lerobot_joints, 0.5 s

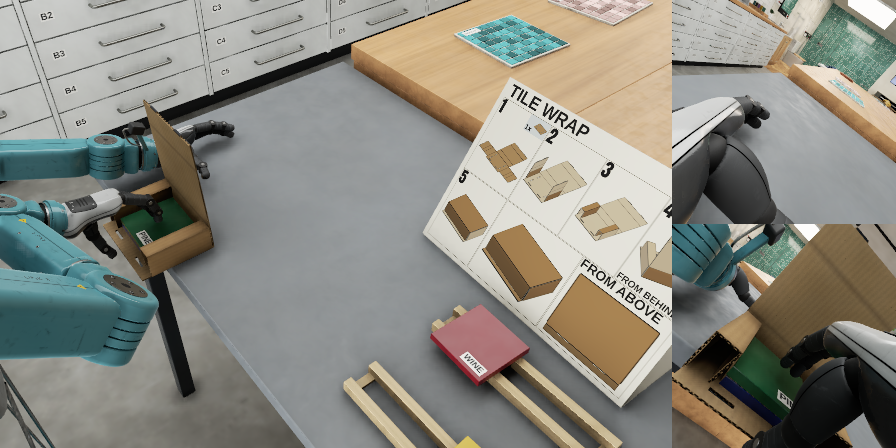R joints 47 1 -93 96 -21 -105 96, 424 45 32, 43 -8 -90, 88 -17 44, 82, tips 15 -2 125, 21 95 125, 4 95 126. L joints 40 15 -43 54 132 5 -13, 679 104 32, 53 -81 -27, -82 -56 7, 96, tips 15 37 106, 21 -130 107, 4 -130 108. Torso joints 352. Base. Camera 83 -748 775, 54 50 -68, 68 -73 0
{"right_j1.pos": 47.1, "right_j2.pos": 0.6, "right_j3.pos": -93.0, "right_j4.pos": 95.6, "right_j5.pos": -20.6, "right_j6.pos": -105.3, "right_j7.pos": 96.0, "right_grip.pos": 85, "right_thumb_x.pos": 15.3, "right_thumb_y.pos": -1.9, "right_thumb_z.pos": 124.7, "right_index_x.pos": 21.0, "right_index_y.pos": 95.1, "right_index_z.pos": 125.4, "right_middle_x.pos": 4.3, "right_middle_y.pos": 94.7, "right_middle_z.pos": 125.6, "left_j1.pos": 39.8, "left_j2.pos": 14.5, "left_j3.pos": -43.1, "left_j4.pos": 54.4, "left_j5.pos": 132.0, "left_j6.pos": 5.3, "left_j7.pos": -13.4, "left_grip.pos": 100, "left_thumb_x.pos": 14.8, "left_thumb_y.pos": 36.6, "left_thumb_z.pos": 106.0, "left_index_x.pos": 21.1, "left_index_y.pos": -129.9, "left_index_z.pos": 106.9, "left_middle_x.pos": 4.3, "left_middle_y.pos": -130.5, "left_middle_z.pos": 108.1, "t1.pos": 351.9, "forward.pos": 0.0, "left.pos": 0.0, "turn_left.pos": 0.0}

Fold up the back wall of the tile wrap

{"right_j1.pos": 49.3, "right_j2.pos": 2.1, "right_j3.pos": -91.5, "right_j4.pos": 92.0, "right_j5.pos": -18.1, "right_j6.pos": -100.0, "right_j7.pos": 96.5, "right_grip.pos": 86, "right_thumb_x.pos": 15.4, "right_thumb_y.pos": -2.1, "right_thumb_z.pos": 124.4, "right_index_x.pos": 20.9, "right_index_y.pos": 95.5, "right_index_z.pos": 125.4, "right_middle_x.pos": 4.4, "right_middle_y.pos": 95.0, "right_middle_z.pos": 125.6, "left_j1.pos": 39.8, "left_j2.pos": 14.2, "left_j3.pos": -43.0, "left_j4.pos": 53.9, "left_j5.pos": 132.1, "left_j6.pos": 5.6, "left_j7.pos": -13.2, "left_grip.pos": 100, "left_thumb_x.pos": 14.7, "left_thumb_y.pos": 36.4, "left_thumb_z.pos": 106.2, "left_index_x.pos": 21.0, "left_index_y.pos": -130.1, "left_index_z.pos": 107.7, "left_middle_x.pos": 4.3, "left_middle_y.pos": -130.5, "left_middle_z.pos": 108.0, "t1.pos": 352.6, "forward.pos": 0.0, "left.pos": -0.1, "turn_left.pos": 0.0}
